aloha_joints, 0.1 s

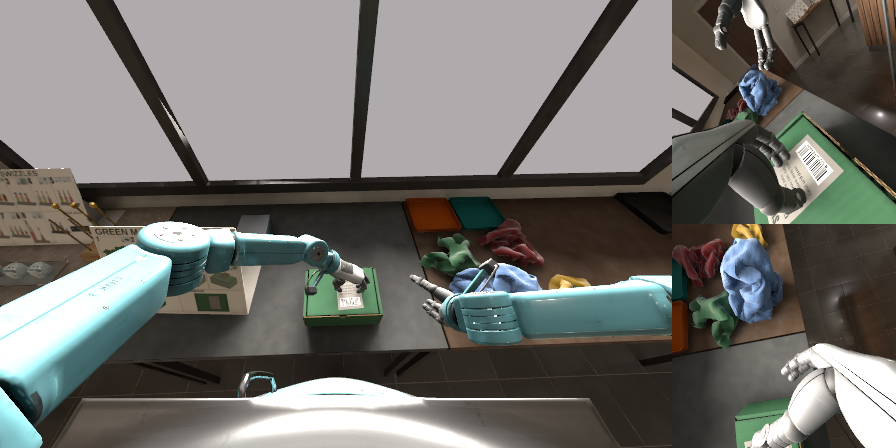R joints 65 59 -112 137 22 -73 -125, 331 -215 1073, 74 40 -54, -31 -51 -80, 83, tips 15 -2 124, 21 95 126, 4 96 125. L joints 64 8 -111 63 107 -26 -50, 401 -42 946, 0 0 -100, -3 100 0, 43, tips 15 -17 124, 21 -75 125, 4 -75 124. Torso joints 546. Base. Head 0 49. Camera 94 0 1600, 66 0 -75, 0 -100 0
[1.109, 0.144, -1.938, 1.098, 1.867, -0.455, -0.865, 0.44, 0.015, -0.017, 0.124, 0.021, -0.075, 0.125, 0.004, -0.075, 0.124, 1.141, 1.032, -1.957, 2.400, 0.386, -1.273, -2.182, 0.86, 0.015, -0.002, 0.124, 0.021, 0.095, 0.126, 0.004, 0.096, 0.125, 0.546, 0.000, 0.000, 0.000, -0.001, 0.850]

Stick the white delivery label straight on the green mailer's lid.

[1.097, 0.146, -1.929, 1.088, 1.874, -0.457, -0.884, 0.43, 0.015, -0.021, 0.124, 0.021, -0.075, 0.125, 0.004, -0.075, 0.126, 1.142, 1.032, -1.956, 2.398, 0.388, -1.272, -2.184, 0.86, 0.015, -0.002, 0.124, 0.021, 0.095, 0.126, 0.004, 0.096, 0.125, 0.545, 0.000, 0.000, 0.000, 0.000, 0.850]
